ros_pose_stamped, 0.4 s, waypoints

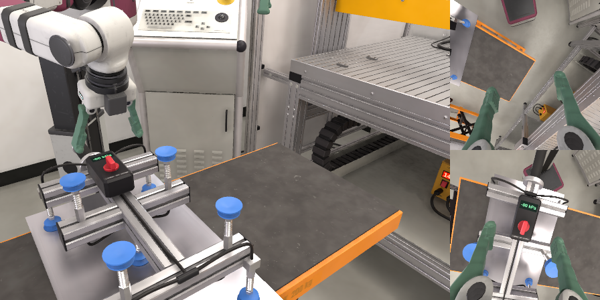R 267 -507 1091, -21 20 -96, 71 71 0, 100. L 525 -56 1278, 0 0 -100, 0 100 0, 100. Camera 570 -1080 1403, -12 87 -48, 99 15 2
right_pose: {position: {x: 0.2671, y: -0.5065, z: 1.0914}, orientation: {x: -0.379, y: -0.914, z: -0.054, w: 0.135}}
right_gripper: {position: 0.1000}
left_pose: {position: {x: 0.5250, y: -0.0557, z: 1.2783}, orientation: {x: 0.001, y: -1.000, z: 0.000, w: 0.001}}
left_gripper: {position: 0.1000}

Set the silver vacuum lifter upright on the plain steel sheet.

finished: true
